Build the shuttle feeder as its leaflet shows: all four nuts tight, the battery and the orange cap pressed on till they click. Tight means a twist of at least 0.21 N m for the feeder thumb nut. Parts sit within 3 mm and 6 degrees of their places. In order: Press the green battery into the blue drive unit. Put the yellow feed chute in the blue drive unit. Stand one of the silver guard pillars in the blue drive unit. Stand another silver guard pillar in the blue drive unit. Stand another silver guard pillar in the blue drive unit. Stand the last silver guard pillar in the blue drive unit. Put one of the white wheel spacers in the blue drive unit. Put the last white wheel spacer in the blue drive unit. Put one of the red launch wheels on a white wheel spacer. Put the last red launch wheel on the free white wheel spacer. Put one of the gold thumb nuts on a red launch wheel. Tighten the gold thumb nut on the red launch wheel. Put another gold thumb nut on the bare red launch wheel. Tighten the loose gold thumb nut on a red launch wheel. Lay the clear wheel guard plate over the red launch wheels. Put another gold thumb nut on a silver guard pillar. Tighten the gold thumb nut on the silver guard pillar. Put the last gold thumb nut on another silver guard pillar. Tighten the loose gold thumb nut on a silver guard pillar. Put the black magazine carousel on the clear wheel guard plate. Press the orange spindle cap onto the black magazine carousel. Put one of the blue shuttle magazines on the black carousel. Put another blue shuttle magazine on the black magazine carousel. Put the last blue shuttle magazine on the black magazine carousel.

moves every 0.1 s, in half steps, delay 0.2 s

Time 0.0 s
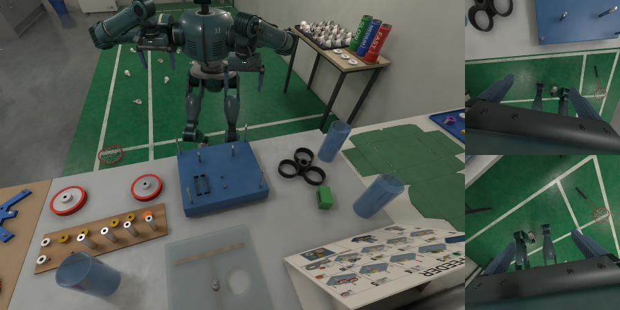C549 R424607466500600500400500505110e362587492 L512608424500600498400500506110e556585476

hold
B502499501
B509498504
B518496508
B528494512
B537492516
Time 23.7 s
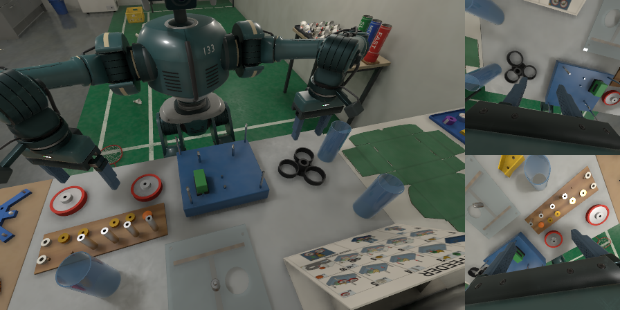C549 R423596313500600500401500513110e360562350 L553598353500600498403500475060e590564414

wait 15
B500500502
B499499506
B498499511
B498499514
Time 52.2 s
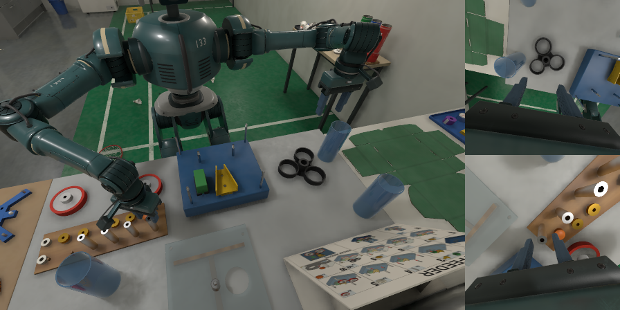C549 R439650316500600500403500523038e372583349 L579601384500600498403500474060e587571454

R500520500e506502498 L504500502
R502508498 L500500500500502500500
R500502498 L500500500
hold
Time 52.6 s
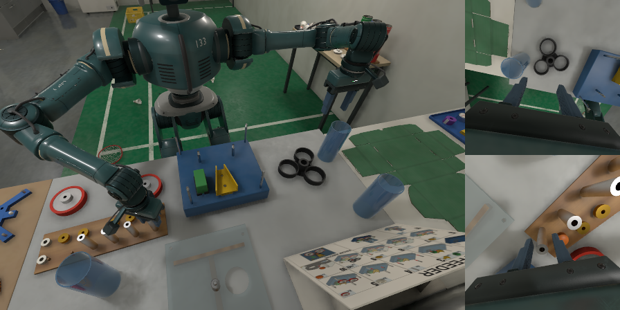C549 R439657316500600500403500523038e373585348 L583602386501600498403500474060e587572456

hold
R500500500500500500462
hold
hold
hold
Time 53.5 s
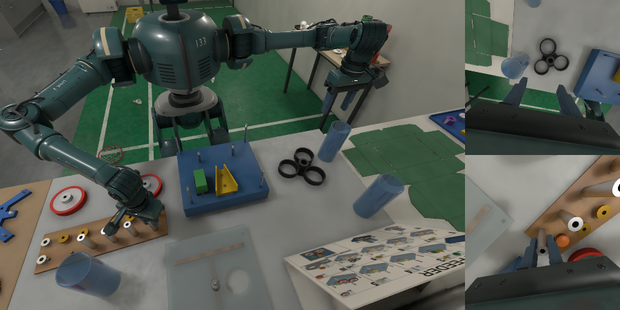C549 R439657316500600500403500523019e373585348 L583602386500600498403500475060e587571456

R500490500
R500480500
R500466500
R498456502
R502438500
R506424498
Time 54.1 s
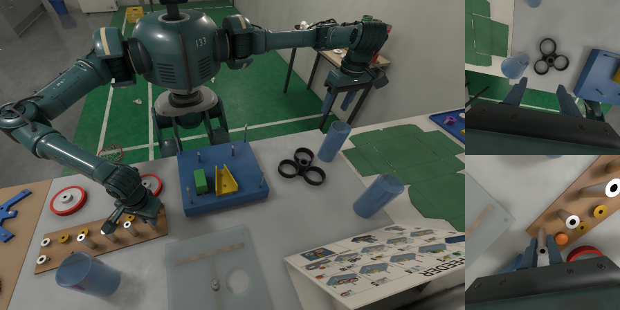C549 R439654316500600500403500523018e373583348 L583602386500600498403500475060e587571456

R508412498500500500500
R506404500
R508398502
R512398504
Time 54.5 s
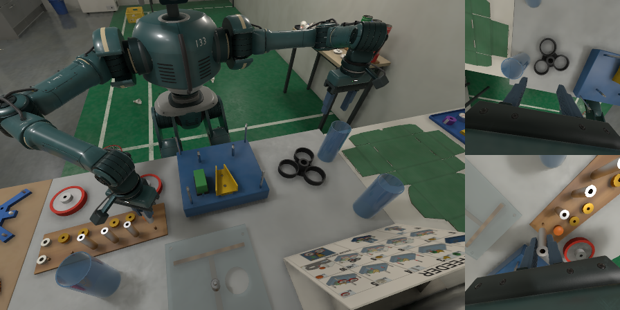C549 R440638315500600500403500523018e372577349 L583602386500600498403500475060e587571456

R520412507e518456497
R530428509
R551452518500498500500
R571470525500494500500
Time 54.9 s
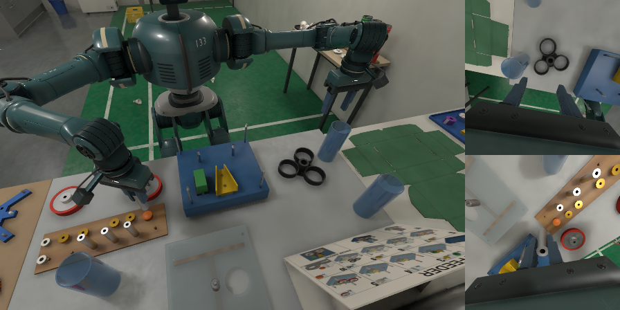C549 R442620316500600499403500523018e374569348 L583602386500600498403500475060e587571456

R585488531500492500500
R591500532500494500500
R593504534500494500500
R593500534500494498500
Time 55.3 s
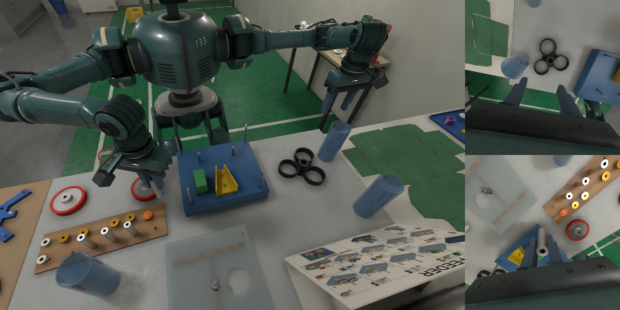C549 R456610321500600500402500520018e385565346 L583602386501600498403500475060e587571456

R593496532500494498500
R593496530500494500500
R595498528500492500500
R597502528
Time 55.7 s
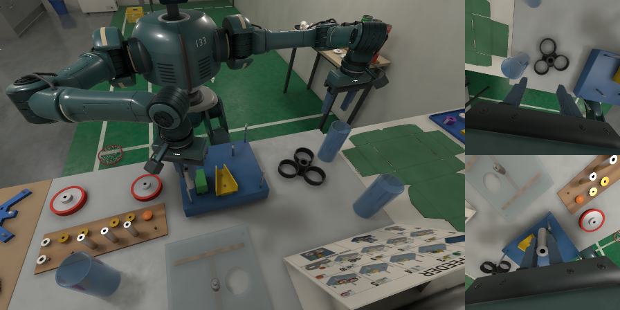C549 R475610328500600500401500515018e402564344 L583602386501600498403500475060e587571456

R597500532498494498500
R597496536498492498500
R600494538500492500500
R600496538500494500500
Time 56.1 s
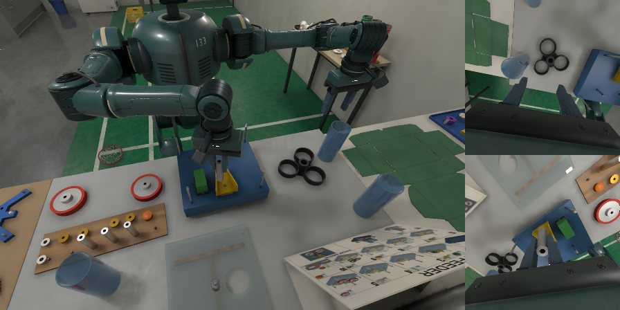C549 R496610335500600500401500511018e422564347 L583602386501600498403500475060e587571456

R595500536500494498500
R587502533498494498500
R567508523
R549514512500496500500
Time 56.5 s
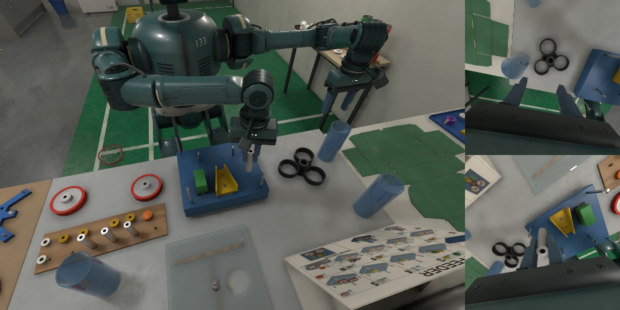C549 R516610343500600500400500506018e443564356 L583602386501600498403500475060e587571456

R526522503
R510524502
R500516500
R498508498
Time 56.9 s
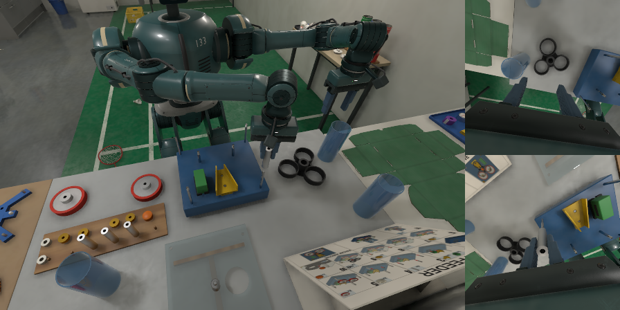C549 R527612346500600500400500503018e455566365 L583602386501600498403500475060e587571456

R498504498
hold
hold
hold
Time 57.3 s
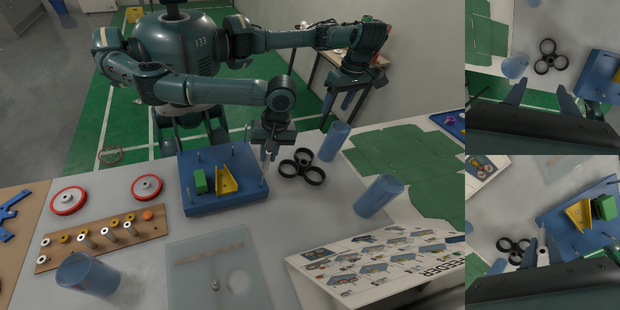C549 R527615346500600500400500503018e454567364 L583602386500600498403500475060e587571456

R500502502
R500504502
R498506502
R498508502
R498508502
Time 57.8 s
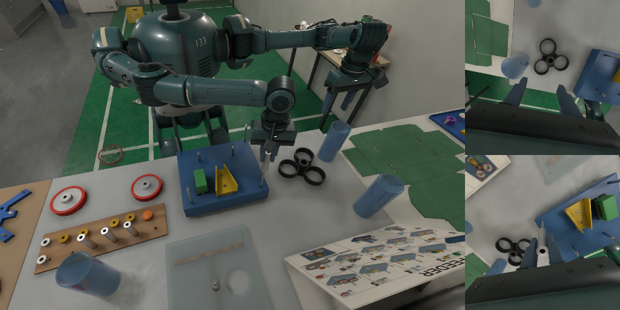C549 R527616347500600500400500503018e454567364 L583602386500600498403500475060e587571456

hold
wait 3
R500502500
hold
R500506502
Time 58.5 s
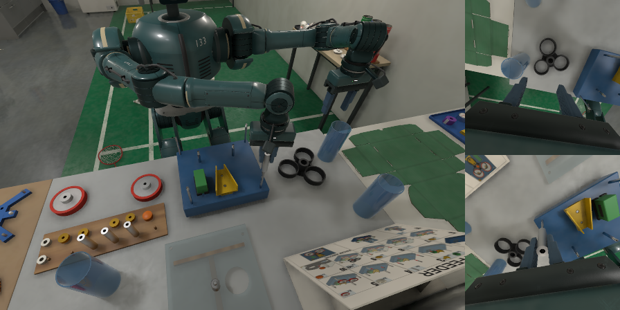C549 R527617347500600500400500503018e453568363 L583602386500600498403500475060e587571456

R500506502
R500508500
R498508498
R500508498
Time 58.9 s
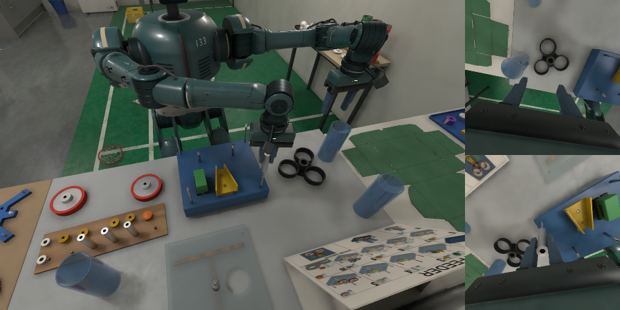C549 R527618347500600500400500503018e453568363 L583602386500600498403500475060e587571456

R500508500
R500506502
R500504502
hold
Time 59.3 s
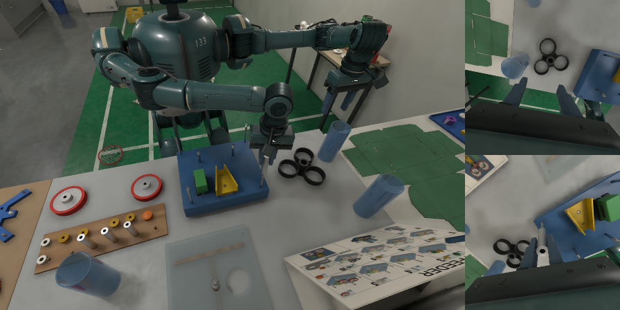C549 R527620347500600500400500503018e453569363 L583602386500600498403500475060e587571456

hold
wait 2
R500508500
R500516500
R498526500
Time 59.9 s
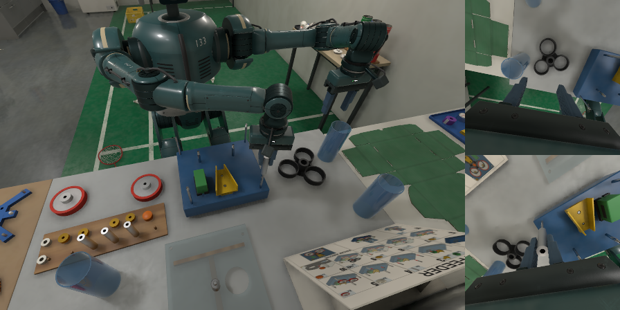C549 R527620347500600500400500503018e453570363 L583602386500600498403500475060e587571456

R498532500
R498536500
R498534502
R500534502
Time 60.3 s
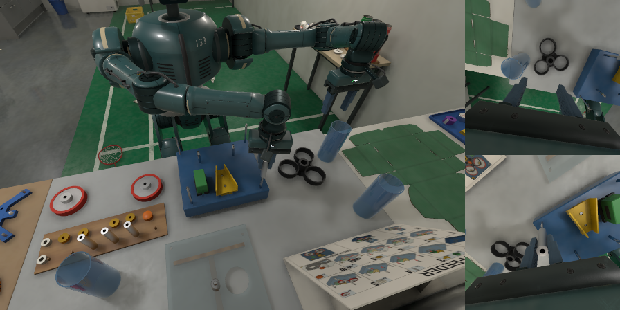C549 R527624347500600500400500503018e453572362 L583602386500600498403500475060e587571456

R500534502500500500500
R500534500
R500536500
R500536500
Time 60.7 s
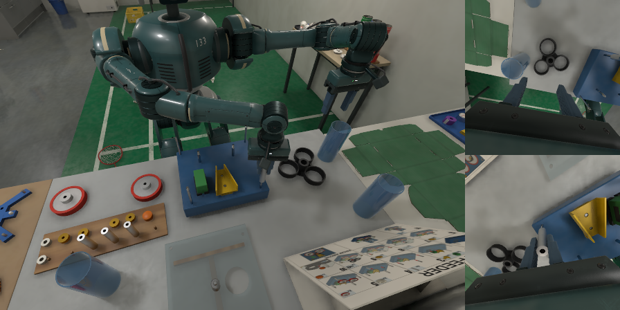C549 R527632347500600500400500503018e453576362 L583602386500600498403500475060e587571456

R500534500
R500526500
R500518500
hold
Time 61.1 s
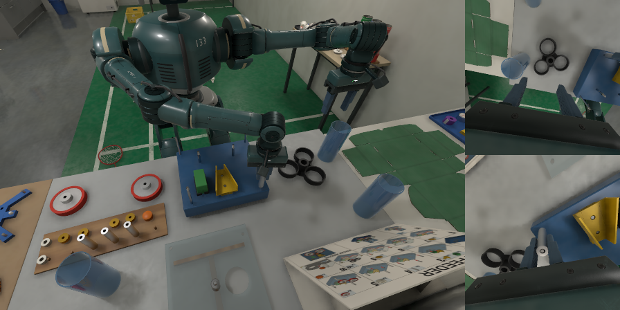C549 R527639347500600500400500503018e453580362 L583602386500600498403500475060e587571456

hold
hold
R500500500500500500519
hold
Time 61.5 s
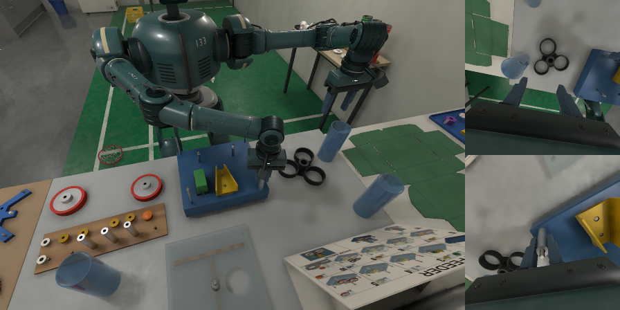C549 R527642347500600500400500503018e453581362 L583602386500600498403500475060e587571456

hold
hold
hold
hold
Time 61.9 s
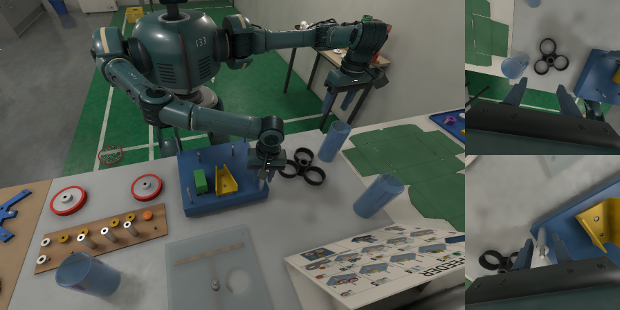C549 R527642347500600500400500503037e453581362 L583602386500600498403500475060e587571456

R500494498
R500482498
R500466500
R500450500
R500438498
R498432498
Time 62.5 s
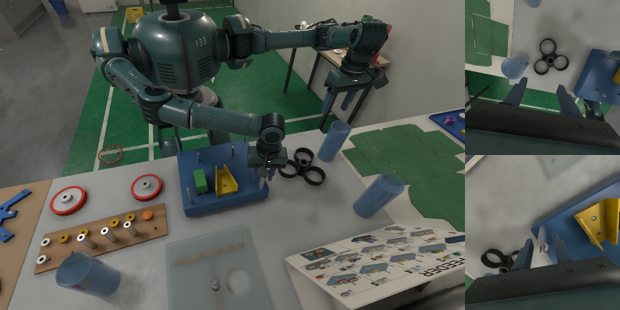C549 R527639347500600500400500503037e453579362 L583602386500600498403500475060e587571456

R482442493500502500500
R451458486
R423476475500504500500
R405490468500504500500e402482444
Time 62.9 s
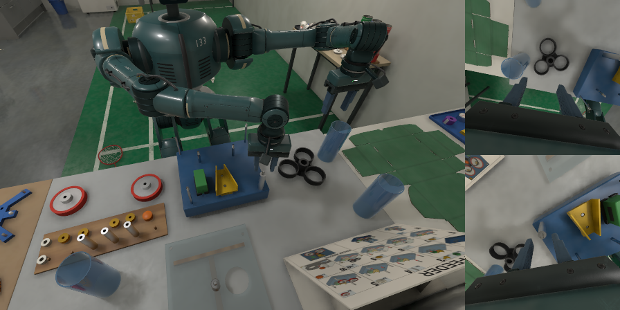C549 R525626346501600500400501504037e451572361 L583602386500600498403500475060e587571456

R397498466500504500500 Le500498500
R395500464502504502500
R396502462502504502500
R398506460500504502500
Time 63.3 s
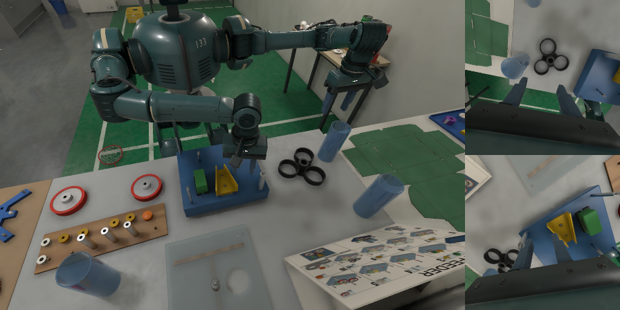C549 R507622340501600499400501506037e432568349 L583602386500600499403500475060e587572456

R400504460500504500500
R403502464500504500500
R405502468502504502500
R405502468502504502500
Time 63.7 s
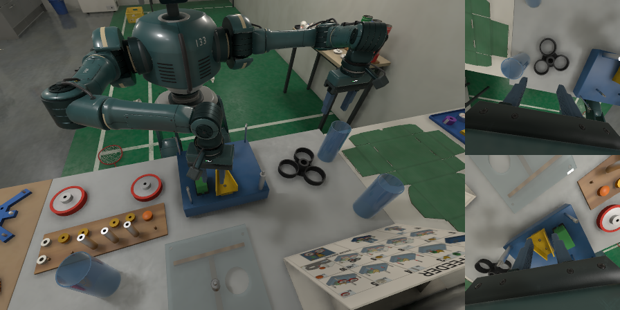C549 R486623332501600499400501509037e411568344 L583602386500600498403500475060e587571456

R403500468500504500500
R401498470500506500500
R401498472
R399500468500504502500
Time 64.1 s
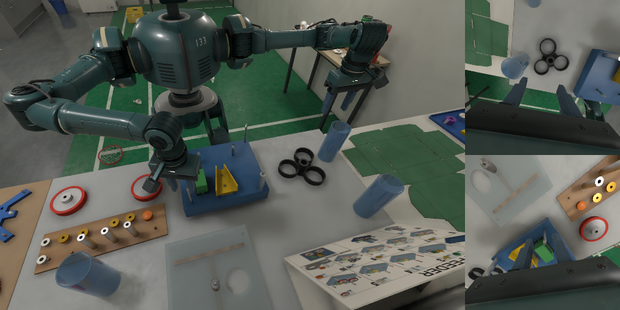C549 R468623325501600500401501512037e392569344 L583602386500600498403500475060e587571456

R399500466500504502500
R403500466500504502500
R413506469500504500500
R425516473500504500500
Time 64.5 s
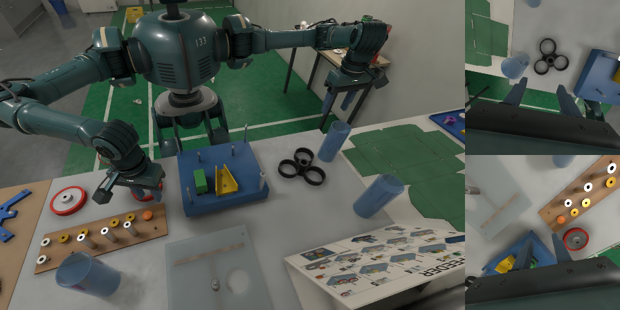C549 R444623318501600499401501515037e375570348 L583602386500600498403500475060e587571456

R443532478500504500500
R459546486
R474558491
R484566495e496516502
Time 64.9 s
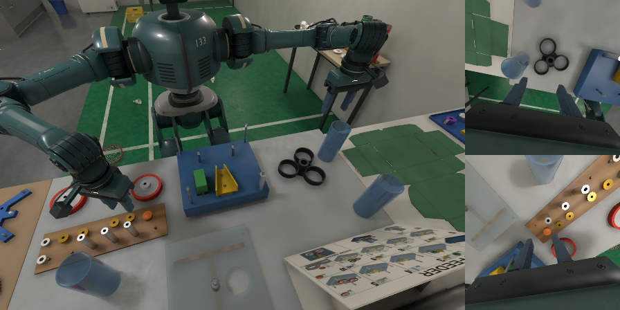C549 R428626312501600499402501518037e364573352 L583602386500600498403500475060e587571456

R490570498 Le500500500
R492568500
R494560500
R496552500
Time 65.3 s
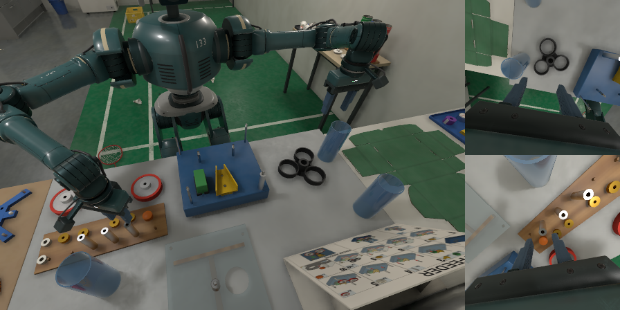C549 R424638311500600500402501518037e362576353 L583602386501600498403500475060e587572456

R500544500
R502542502
R504536502
R502526498
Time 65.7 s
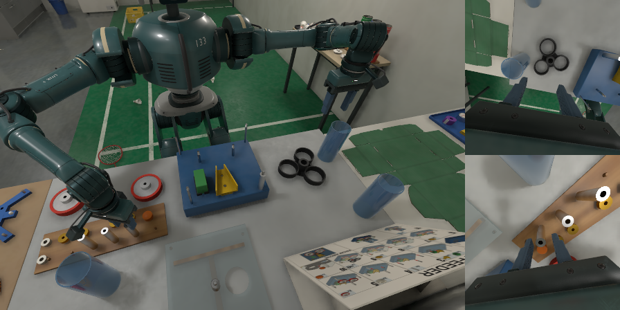C549 R423651311501600499402501518037e363581353 L583602386500600498403500475060e587571456

R500514498
hold
R500500500
hold
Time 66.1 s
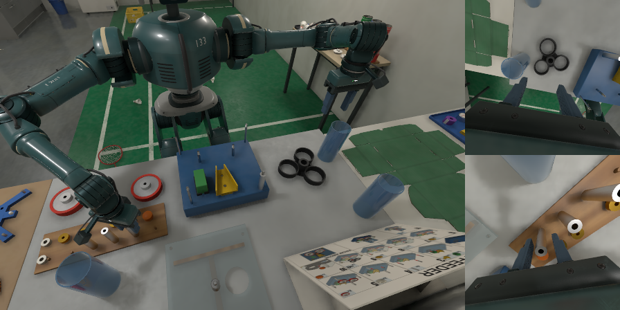C549 R424657311500600500402501518037e364583353 L583602386500600498403500475060e587571456

hold
R502500498
R504500496
R504500498
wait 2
